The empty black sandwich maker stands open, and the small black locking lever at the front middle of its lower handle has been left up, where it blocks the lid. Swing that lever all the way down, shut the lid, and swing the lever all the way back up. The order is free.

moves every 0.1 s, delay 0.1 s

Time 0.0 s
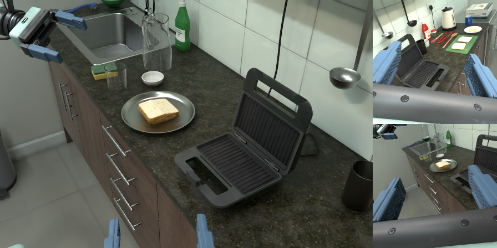C537 R493596324490507599599502510094e427573263 L437591445592507461461538416094e357578398

hold
R504502506500501500500 L505503500499499502500
R511505516499502500500 L514507499497497504500
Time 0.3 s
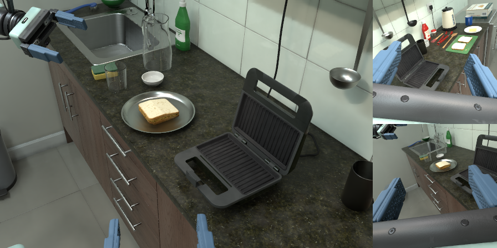C537 R493596324490507599599502510094e427573263 L438591445592507461461538416094e357578398

R520510529499504501500 L527513499495494508500
R529515541499506501500 L538519499493492511500
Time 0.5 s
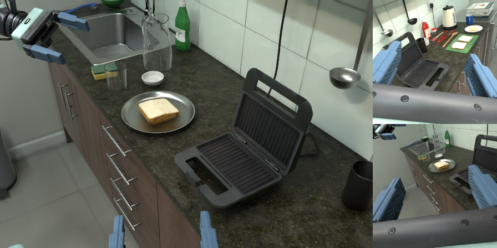C537 R495597327491507599600502509094e428573263 L440592444592509463462536415094e357577398

R535518548499507502500 L544525499492490514500
R538518552499508501500 L546530499492489515500
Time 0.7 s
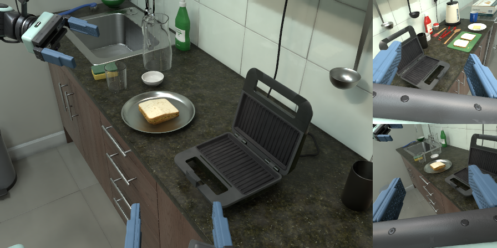C537 R500600334494508600600502506094e431572264 L447596444593513466464529411094e359577397

R538517553498508501500 L544532498492488515500
R538518554498508501500 L543533497492487514500
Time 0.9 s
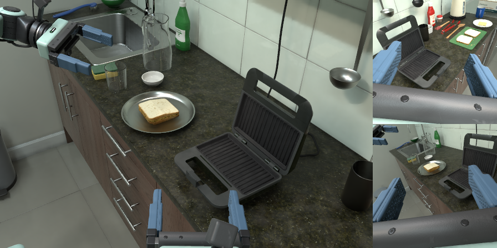C537 R506603343498508600600503502094e438572266 L454601444594520472467522408094e361576397

R537519553498508501500 L541534495492487514500
R537519553499508502500 L539536494493486514500
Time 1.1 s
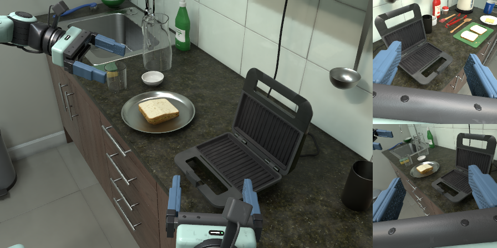C537 R512606352502510599600504497094e444571269 L462606444594527477473515405094e364575397

R538518552499508501500 L538538492493486514500
R539518552499508501480 L537540491494486513464
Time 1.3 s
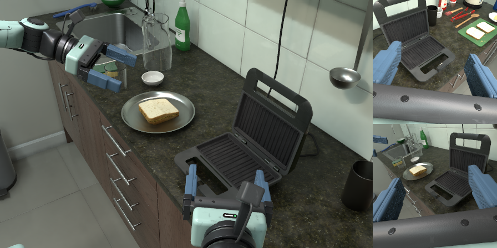C537 R519609361506511599600505493094e451571273 L468613442593534483479509403094e366574397

R539518552498508501500 L536541490494485513500
R538518552498509502500 L534541490495485513500
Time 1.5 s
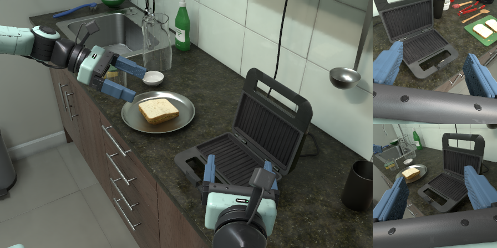C537 R525612370510511599599506489074e459572277 L475619441591540490487504401074e369574398

R537519553498509501500 L532542488495484512500
R537519554499509501500 L530543487496484512500
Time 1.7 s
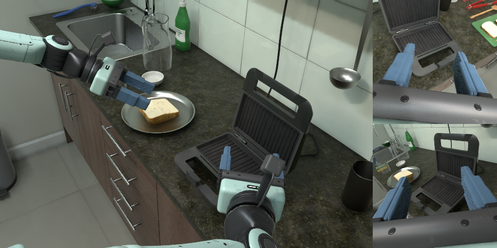C537 R531615379515513598599507484074e466574282 L481626439588547496496500400058e372573398

R537518555499508501500 L528545485496483511500
R539518554499508501500 L525545484497483510500
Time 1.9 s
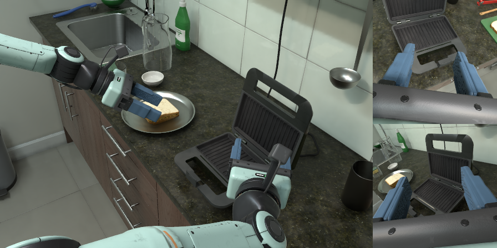C537 R537618388519514597598507479074e472576288 L486634437585553503505497400058e376573399

R539517553498508501500 L523544482498482509500
R539517552498508501500 L520544481499481509500
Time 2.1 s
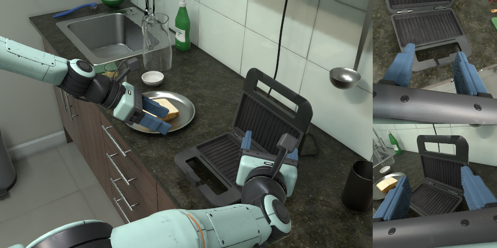C537 R544621397523515596597507475074e478579294 L490641434581558510516496401058e381573400

R538516551498508501500 L519543480500481508500
R539518550499508501500 L517543478500480506500
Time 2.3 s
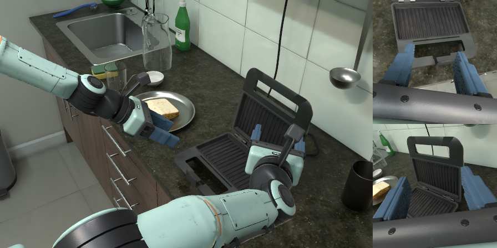C537 R552625408528517594595508470074e486586305 L494651430575563521530496405058e390573400

R536518547499508501500 L515539478501481503500
R533517544499508501500 L511533479502482501500
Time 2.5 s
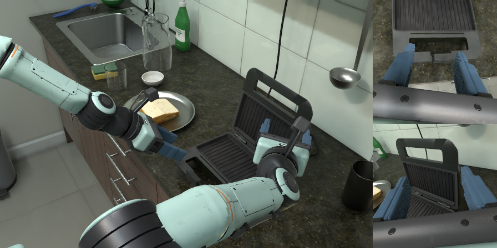C537 R556627415531518593594508467074e488588309 L497656427571565527538497407058e394573400

R528514538499507501500 L507526482503486500500
R522510531 L505519485503489499500
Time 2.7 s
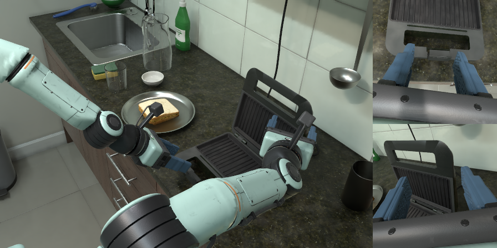C537 R562631422535519592593509463074e491594316 L498662424568565535547499412058e401574400

R515507521500503500500 L503513490502492499500
R509503511500502500500 L502506494
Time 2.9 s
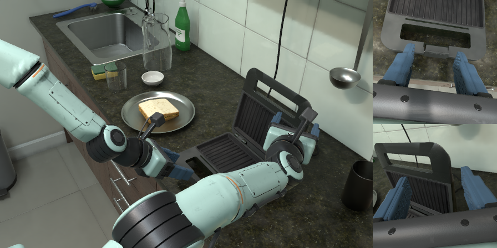C537 R565633427537519591592509461074e493599321 L499665421566564540552500415058e406575400

hold
hold
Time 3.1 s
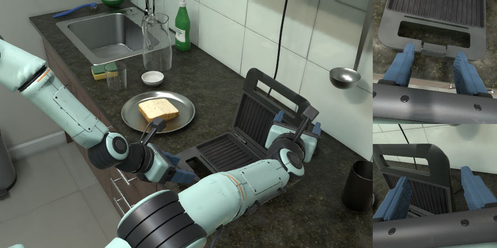C537 R567633429538519590591509460074e494601324 L500666420565563542555500416058e408576399

hold
R501500502 L501502501
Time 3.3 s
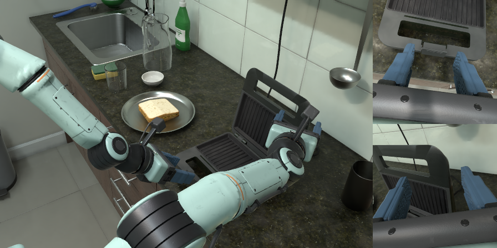C537 R567633429538519590591509460074e494601324 L499666420565563543555500416058e409576399

R504502511 L505509504
R508504522 L510516507500500499500
